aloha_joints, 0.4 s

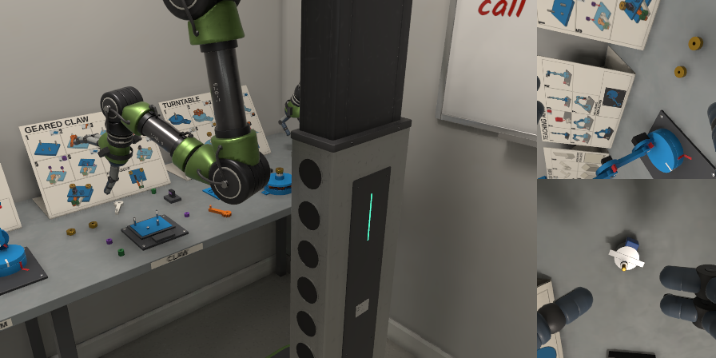R joints 35 29 58 32 -61 124, 607 -524 83, 0 0 -100, -98 -20 0, 47, tips 0 -33 129, 12 31 130, -12 31 130. L joints 19 -17 132 1 -99 -4, 464 340 232, 80 21 -56, -54 -14 -83, 126, tips 0 75 145, 12 -74 147, -12 -74 147. Torso joints 691. Base. Camera -733 751 692, 70 -59 -39, -65 -76 -1
[0.331, -0.289, 2.304, 0.020, -1.734, -0.067, 1.00, 0.000, 0.075, 0.145, 0.012, -0.074, 0.147, -0.012, -0.074, 0.147, 0.606, 0.506, 1.011, 0.560, -1.060, 2.170, 0.37, 0.000, -0.033, 0.129, 0.012, 0.031, 0.130, -0.012, 0.031, 0.130, 0.691, 0.000, 0.000, 0.000]

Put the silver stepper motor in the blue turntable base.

[0.332, -0.283, 2.317, 0.021, -1.753, -0.067, 1.00, 0.000, 0.075, 0.145, 0.012, -0.074, 0.147, -0.012, -0.074, 0.147, 0.605, 0.503, 1.034, 0.554, -1.077, 2.181, 0.37, 0.000, -0.033, 0.129, 0.012, 0.031, 0.130, -0.012, 0.031, 0.130, 0.675, 0.000, 0.000, 0.000]
